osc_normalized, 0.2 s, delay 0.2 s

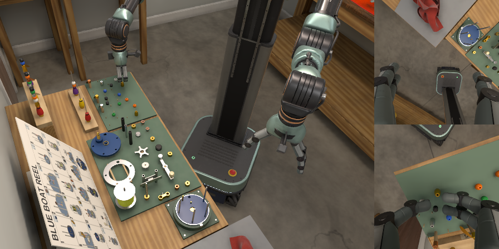R 318 -434 51, 0 0 -100, 80 60 0, 16, tips 0 -17 129, 12 16 130, -12 16 130. L 656 237 311, 0 0 -100, 0 -100 0, 126, tips 0 75 145, 12 -74 147, -12 -74 147. Base. Camera 1242 185 1007, -63 -21 -75, -39 92 7

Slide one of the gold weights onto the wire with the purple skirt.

[-0.001, 0.000, -0.036, 0.000, 0.000, 0.000, 0.74, 0.000, 0.000, 0.000, 0.000, 0.000, 0.000, 0.000, 0.000, 0.000, 0.000, 0.000, 0.000, 0.000, 0.000, 0.000, -1.00, 0.000, 0.000, 0.000, 0.000, 0.000, 0.000, 0.000, 0.000, 0.000, 0.000, 0.000, 0.000]
